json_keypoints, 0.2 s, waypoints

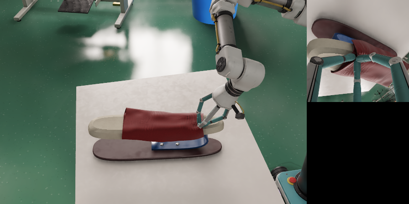R 563 16 162, 44 -22 -87, 89 -4 46, 1, tips 0 -13 201, 4 0 195, -4 0 194. Base. Camera 824 988 1142, -8 -75 -66, -99 14 -5
{"arm": {"points": [509.5, 42.1, 266.3, 553.3, 16.4, 157.1, 571.7, 15.6, 166.7], "thumb": [0.0, -12.7, 200.5], "index": [4.1, 0.0, 194.5], "middle": [-3.6, 0.3, 194.4]}, "base": [0.0, 0.0, 0.000]}

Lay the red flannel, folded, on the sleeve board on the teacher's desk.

{"arm": {"points": [504.5, 42.8, 270.7, 551.9, 17.0, 162.9, 570.8, 16.4, 173.6], "thumb": [0.0, -8.2, 199.4], "index": [-5.8, -3.5, 190.5], "middle": [4.9, -2.9, 190.9]}}
